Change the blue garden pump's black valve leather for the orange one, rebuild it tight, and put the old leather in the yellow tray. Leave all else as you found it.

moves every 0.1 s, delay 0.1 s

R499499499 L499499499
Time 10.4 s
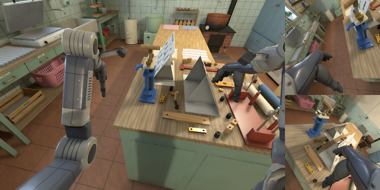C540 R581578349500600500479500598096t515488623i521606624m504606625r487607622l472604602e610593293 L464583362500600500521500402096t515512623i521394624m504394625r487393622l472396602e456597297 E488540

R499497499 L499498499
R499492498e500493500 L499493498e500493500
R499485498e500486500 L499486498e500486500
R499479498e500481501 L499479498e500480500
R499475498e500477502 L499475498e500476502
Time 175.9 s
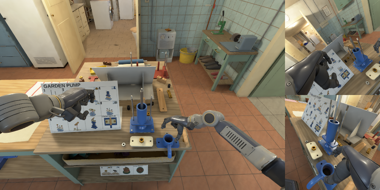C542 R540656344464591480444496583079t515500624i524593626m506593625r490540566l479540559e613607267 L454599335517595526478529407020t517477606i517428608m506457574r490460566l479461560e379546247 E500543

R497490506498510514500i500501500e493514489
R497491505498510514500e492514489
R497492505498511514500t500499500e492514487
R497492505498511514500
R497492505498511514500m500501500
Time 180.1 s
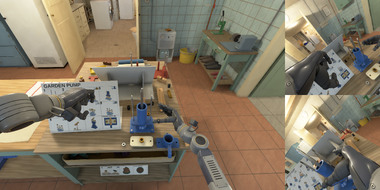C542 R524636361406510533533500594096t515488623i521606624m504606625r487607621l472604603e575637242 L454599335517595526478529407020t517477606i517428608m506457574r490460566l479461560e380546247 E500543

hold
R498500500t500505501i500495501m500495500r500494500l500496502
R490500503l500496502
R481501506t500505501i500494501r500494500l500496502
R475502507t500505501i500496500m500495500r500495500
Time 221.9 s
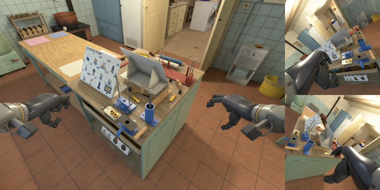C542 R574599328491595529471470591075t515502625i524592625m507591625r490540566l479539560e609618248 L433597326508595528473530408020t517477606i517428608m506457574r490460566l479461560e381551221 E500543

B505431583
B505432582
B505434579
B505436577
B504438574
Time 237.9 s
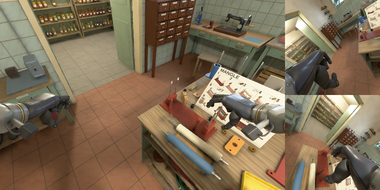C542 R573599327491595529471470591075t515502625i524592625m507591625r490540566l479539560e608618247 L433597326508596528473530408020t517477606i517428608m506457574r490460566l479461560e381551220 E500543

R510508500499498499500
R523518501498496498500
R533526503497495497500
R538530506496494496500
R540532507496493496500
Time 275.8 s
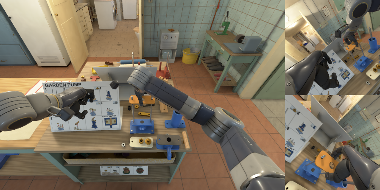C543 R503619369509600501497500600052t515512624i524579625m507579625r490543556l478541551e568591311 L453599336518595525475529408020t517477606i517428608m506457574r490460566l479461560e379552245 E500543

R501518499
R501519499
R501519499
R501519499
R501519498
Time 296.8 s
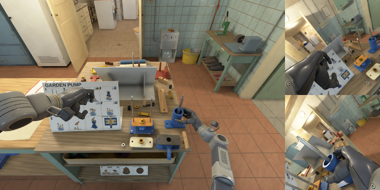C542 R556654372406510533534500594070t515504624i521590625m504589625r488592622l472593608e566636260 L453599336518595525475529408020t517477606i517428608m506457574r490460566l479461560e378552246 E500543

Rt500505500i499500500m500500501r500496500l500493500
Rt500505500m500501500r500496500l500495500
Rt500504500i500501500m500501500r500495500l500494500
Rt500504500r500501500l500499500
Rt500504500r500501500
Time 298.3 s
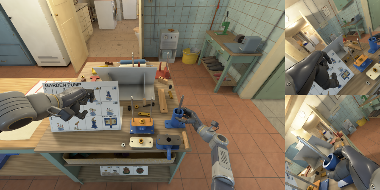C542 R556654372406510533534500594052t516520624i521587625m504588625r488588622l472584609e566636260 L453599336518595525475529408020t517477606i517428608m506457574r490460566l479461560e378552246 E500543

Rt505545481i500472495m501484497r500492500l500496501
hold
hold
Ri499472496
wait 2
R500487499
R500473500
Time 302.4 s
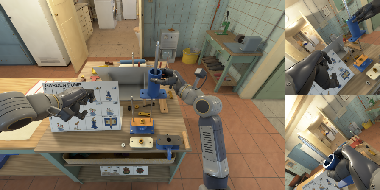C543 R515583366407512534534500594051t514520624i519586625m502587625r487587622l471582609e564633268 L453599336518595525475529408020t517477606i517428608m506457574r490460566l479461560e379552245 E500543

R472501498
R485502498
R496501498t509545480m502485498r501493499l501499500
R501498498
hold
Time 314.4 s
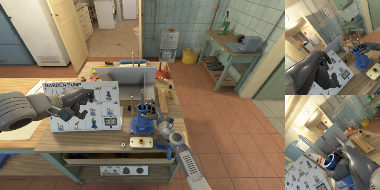C543 R504639366408514536536497593051t516520624i520586625m503587625r487586622l472582609e561638248 L453599336518595525475529408020t517477606i517428608m506457574r490460566l479461560e379552245 E500543

R501499498500500500500t500499500i500501500m500501500r500501500
Rt500498500i500502500m500502500r500503500l501502500
R501499498t501498500i500504500m500504500r500504500l500503500
Rt501496500i500504500m500504500r500505500l500504500
Rt500480499i500513500m500512500r500512500l500508499
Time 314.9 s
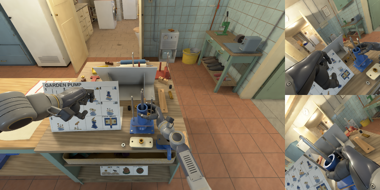C542 R504638367408514536536497593057t515517624i520589625m503589625r487589622l473584609e561638248 L453599336518595525475529408020t517477606i517428608m506457574r490460566l479461560e379552246 E500543

Rt499475500i501513500m501516500r500513500l500513496
Rl500512496
Ri501505499r500507500l500508496
R504500498499500500500i500502500m500500499r500502500l500504498
R515500493498500501500m500496500r501499500l500502499
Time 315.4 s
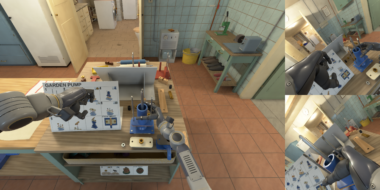C542 R504639366408514536536497593096t515492624i521604625m504606626r487605622l473599605e560638248 L453599336518595525475529408020t517477606i517428608m506457574r490460566l479461560e378552246 E500543

R525500489i500497501m500496500
R530498486
R530496485500500498500r500499500
R527495486499499494500
R522496488498498489500i500501500
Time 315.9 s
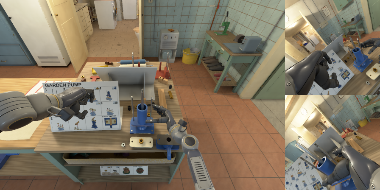C542 R517638361408517536536499593095t515492624i521601626m504602625r488602622l472602604e559639241 L453599336518595525475529408020t517477606i517428608m506457574r490460566l479461560e378552246 E500543

R516498490497497485500
R511500492496497483500r500501500
R509499493496497483500
R507499492497497483500
R507499491497497483500
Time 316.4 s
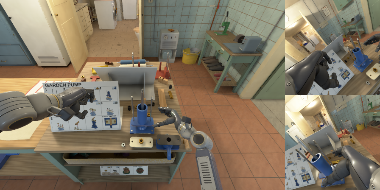C542 R525639356415544529530495595096t515492624i521602625m504602625r488603622l472602604e558639240 L453599336518595525475529408020t517477606i517428608m506457574r490460566l479461560e378552246 E500543

R506499491497497482500t500499500i500501500m500501500
R506499491497497482500
R506499492496497483500
R506499492496497483500
R506499492497497482500r500501500l500501500
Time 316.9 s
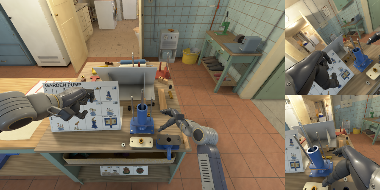C542 R529640351433571522523492597096t515491624i521602625m504603625r488603622l472602604e559639243 L453599336518595525475529408020t517477606i517428608m506457574r490460566l479461560e378552246 E500543

R506500492497497482500
R507500492496497483500
R507500492496497483500
R507501492497497483500t500499500m500501500
R506500492497497482500
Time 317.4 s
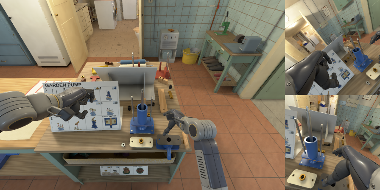C542 R533641347460590514515492599096t515491624i521602626m504603625r488604622l473601604e561638248 L453599336518595525475529408020t517477606i517428608m506457574r490460566l479461560e378552246 E500543

R506500491496497482500
R506501492496497483500i500502499
R506502492497497483500r500501500l499502499
R505502492497497482500
R505504492497497483500
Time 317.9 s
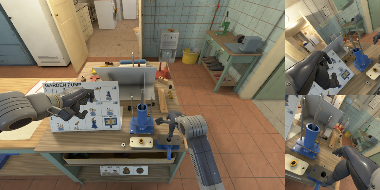C542 R537642343488599507508494599096t515490624i521600626m504604625r488604622l473601604e562638253 L453599336518595525475529408020t517477606i517428608m506457574r490460566l479461560e378552246 E500543

R504513493497498486500
R503522494498499490500
R502524496499499495500
R501520499
R501511500
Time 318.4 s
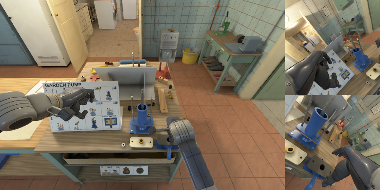C542 R540650340510599503504497600096t515490624i521599626m504604625r488605622l472602604e561638250 L453599336518595525475529408020t517477606i517428608m506457574r490460566l479461560e379552246 E500543

R501503499
hold
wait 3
R501500500
R501501500
hold
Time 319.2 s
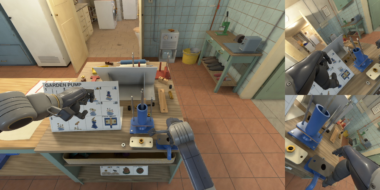C542 R540653340510599503504497600096t515490624i521599626m504604625r488605622l472602604e561638248 L453599336518595525475529408020t517477606i517428608m506457574r490460566l479461560e378552246 E500543

hold
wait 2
Rt500499500i501505499m500501500r500489501l500498501
Ri502506499m501502500r500458493l502477506
Rt500498500i503505499m502502500r501440470l506448495
Ri502503499m502502500r502449447l507440468
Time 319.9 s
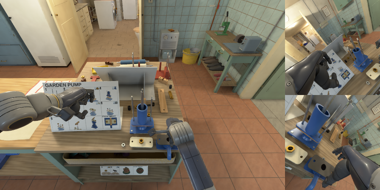C542 R540653340510599503504497600096t515489623i522604625m505605625r487577620l473589609e561638248 L453599336518595525475529408020t517477606i517428608m506457574r490460566l479461560e378552246 E500543

Rr502476453l504462451
Rr501495474l501488464
Rr501500496l500501483
Rt500504502i500497501m500499500r500500497
R501504499t500512502i500488502m500491500l501500497
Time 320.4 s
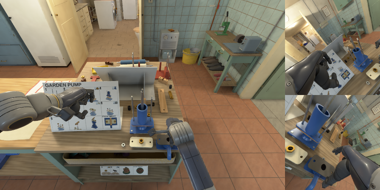C542 R540653340510599503504497600096t515488623i523606624m506606626r490540569l478539562e561638248 L453599336518595525475529408020t517477606i517428608m506457574r490460566l479461560e378552246 E500543

R500510498t500513501i500486501m500488500
R500514498m500489500
R500514498t500502499i500498499m500496499
R501515498500499500500m501500500
R501515499t500501500i500499500m500497500
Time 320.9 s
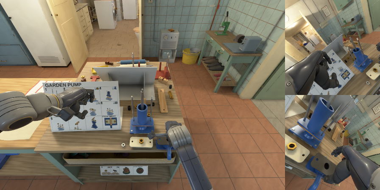C542 R539660340510599503503497600077t515501624i523592625m506594625r490540566l479539560e560639245 L453599336518595525475529408020t517477606i517428608m506457574r490460566l479461560e378552246 E500543

R500514499
R501513498
R501509498
hold
hold
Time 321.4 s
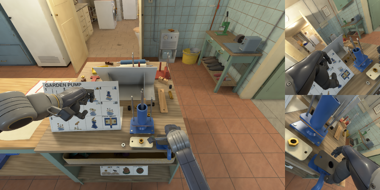C542 R539666340510599503503497600074t515502624i523591625m506591625r490540566l479539560e560639242 L453599336518595525475529408020t517477606i517428608m506457574r490460566l479461560e378552246 E500543

R500500499
R499501499
R499502498
hold
R500500499
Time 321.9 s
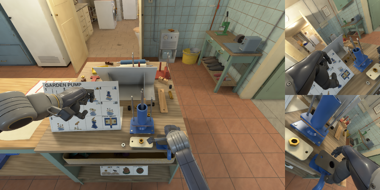C542 R539667340510599503503497600074t515502624i523591625m506591625r490540566l479539560e560639241 L453599336518595525475529408020t517477606i517428608m506457574r490460566l479461560e378552246 E500543

Rt500505500i500496500m500496500
Rt500506500i500495500m500495500
Ri500495500m500495500
Rt500505500i500495500m500495500
Rt500505500i500495500m500495500
Rt500505500i500495500m500495500
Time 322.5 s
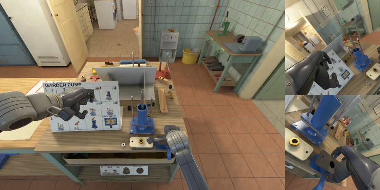C542 R539667340510599503503497600063t515508624i523585625m506586625r490540566l479539560e560639241 L453599336518595525475529408020t517477606i517428608m506457574r490460566l479461560e378552246 E500543

Rt500504500i500495500m500495500
Rt500499500i500499500m500498500
Rt501511499i500496500m500496499r500501499l500500499
Rt501523497i500490499m500491498r500500497l500500497
Rt502532493i499486498m500486496l501500497
Rt502530494i499485498r500500497
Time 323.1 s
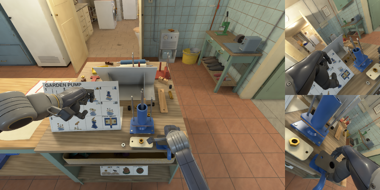C542 R539667340510599503503497600054t515513624i524581625m506581625r490540565l479539559e560639241 L453599336518595525475529408020t517477606i517428608m506457574r490460566l479461560e378552246 E500543

Rt502531493i499483497m500484496r500500497l501501497
hold
Rr500500497
Ri498484498r500500497l500500498
hold
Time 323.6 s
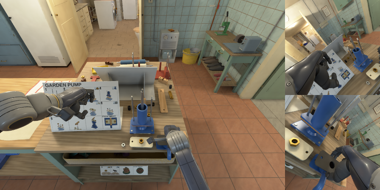C542 R539667340510599503503497600052t515513624i524580625m507581625r490540561l479540555e560639241 L453599336518595525475529408020t517477606i517428608m506457574r490460566l479461560e378552246 E500543

Rt503531493r500501497l500500498
hold
R501498499
R500493498500499500500r500501499l500501499
R500487498500498500500
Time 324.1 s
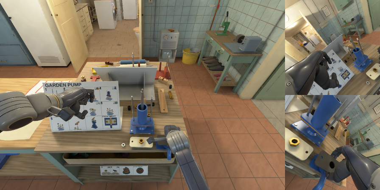C542 R539666340510599503503497600052t515513624i524580625m507581625r490541557l479540552e560639242 L453599336518595525475529408020t517477606i517428608m506457574r490460566l479461560e378552246 E500543

R499485499500497500500
R499487499r499501499l500501499
R499493499
R500497499
hold
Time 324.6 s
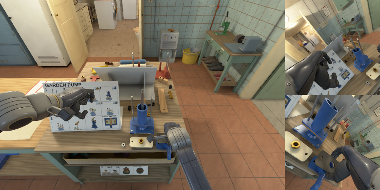C542 R538661339510599503500497600052t515513624i524580625m507581625r490542556l478542551e560639244 L453599336518595525475529408020t517477606i517428608m506457574r490460566l479461560e378552246 E500543

hold
R502499514501496502500
R503498530501491503500
R504499543501488504500
R504500549501486505500e513492543
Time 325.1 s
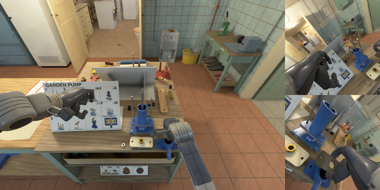C542 R538660348507600504491496600052t515513624i523580625m507581625r490542556l478542551e561638249 L453599336518595526475530408020t517477606i517428608m506457574r490460566l479461560e379552246 E500543

R505498553502485505500
R506499552502485505500
R503514542502489504500
R499530529502494503500
R489533516501497501500
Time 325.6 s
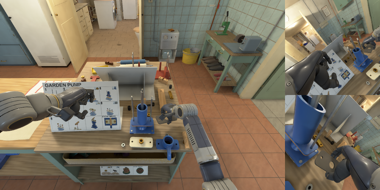C543 R539665374498600506468493594052t515513624i523580625m507581625r490542556l478542551e567632271 L453599336518595525475529408020t517477606i517428608m506457574r490460566l479461560e378552245 E500543

R482526507
R484519501
R491514497
R497508497
R500503498501500501500
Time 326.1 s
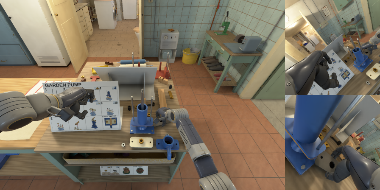C543 R533676377497600507466493594052t515513624i523580625m507581625r490542556l478542551e565631275 L453599336518595525475529408020t517477606i517428608m506457574r490460566l479461560e379552245 E500543

hold
hold
Rt503524496i499488499m499488498r500501500
Rt501508500i500496500m500496500
Rt500499500i500501500m500501500r500499500
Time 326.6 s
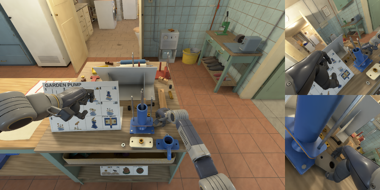C543 R533677377497600508466492594053t516513624i524581625m506581625r490542556l478542551e565631274 L453599336518595525475529408020t517477606i517428608m506457574r490460566l479461560e378552245 E500543

Rt499498500i500502500m500502500r500499500
Rt499497500i500503500m500503500
Rt500496500i500504500m500504500
Rt500489500i500509500m500509500r500499502l500499504
Rt500489499i500506500m500507500r500499506l500499503
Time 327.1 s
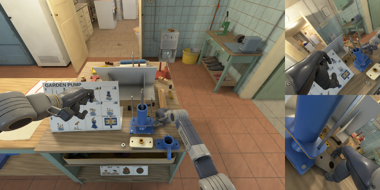C542 R533677377497600508466492594061t515509625i524585626m507585625r490542556l478542551e565631274 L453599336518595525475529408020t517477606i517428608m506457574r490460566l479461560e378552245 E500543

Rm500504500r500499505l501498506
Rl500499503
R501498499t500502500r500500502l500500503
R502491499t500503501r500500502l500500502
R503484499t500503501r500500502
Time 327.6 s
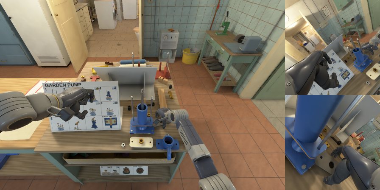C543 R533676377497600507466492594075t515500624i524590626m507591625r490540562l478540557e565631274 L453599336518595525475529408020t517477606i517428608m506457574r490460566l479461560e378552245 E500543

R506478500r500500502
R509474498t500501500r500500502l501500501
R510474491498498501500r500500502
R510476482497496503500i500501500r500500502
R509479470495494506500l500499501
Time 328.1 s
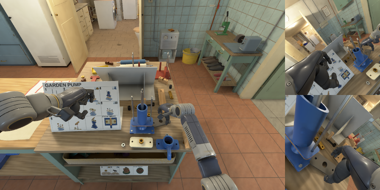C543 R537664375496600506465493593073t515503625i524590626m507591625r490540565l479540559e567631274 L453599336518595525475529408020t517477606i517428608m506457574r490460566l479461560e378552245 E500543

R508483458493491508500t500499500i500502500m500501500
R507487452492490509500i500501500
R507490451492490509500i500501500
R506492455492490508500t500499500
R504493461493491508500
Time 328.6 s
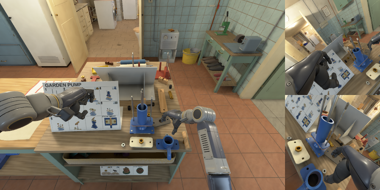C542 R540656352481598492451497587075t515502625i524592626m507591625r490540566l478539560e568635264 L453599336518595525475530408020t517477606i517428608m506457574r490460566l479461560e378552246 E500543

R502495470494494506500
R501497479495496504500
R500498490
R500499496499499501500
hold
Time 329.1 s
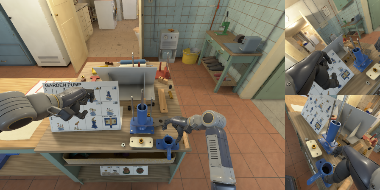C542 R541654340475595483444500583075t515502625i524592626m507591625r490540566l478539560e567636258 L453599336518595525475529408020t517477606i517428608m506457574r490460566l479461560e378552246 E500543

R501500499
hold
hold
R500510499500499500500
R499521499
R497528499500499500500
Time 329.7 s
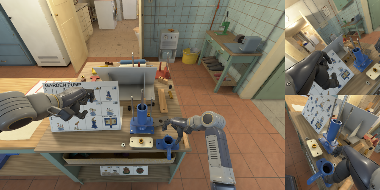C542 R540657340475595483443500582075t515502625i524592626m507591625r490540566l478539560e567636258 L453599336518595525475529408020t517477606i517428608m506457574r490460566l479461560e378552246 E500543

R497529498500498500500
R498526498
R499521499
R500511500
hold
